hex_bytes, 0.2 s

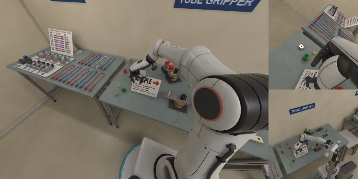R 23 489 507, 2 100 -3, -96 3 29, 20, tips 21 38 177, 21 95 178, 9 62 105, -14 57 94, -30 56 85. Base. Camera 643, 0 76 65, 100 0 0

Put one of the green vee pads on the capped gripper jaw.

833A858FE80C7FE7ECDAC800800800800800800800800800800800800800800800800800800
